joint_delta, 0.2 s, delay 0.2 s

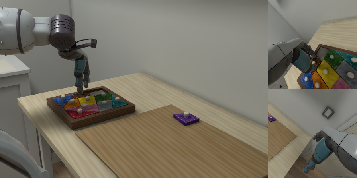R joints 105 79 -30 124 -102 101 -134, 594 -428 289, 0 0 -100, 99 -17 0, 119, tips 21 -13 152, 30 130 154, 6 130 155. L joints 137 59 -101 103 58 -80 82, 824 375 72, 1 0 -100, -82 -57 0, 27, tips 21 -33 153, 34 -80 155, 9 -80 154. Torso joints 280. Base. Camera 60 -452 476, 74 57 -36, 60 -80 -1

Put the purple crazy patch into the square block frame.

R504501495500500498500500t500500500 L507443512488540568386507t500502500i500495500m500495501 B500500500
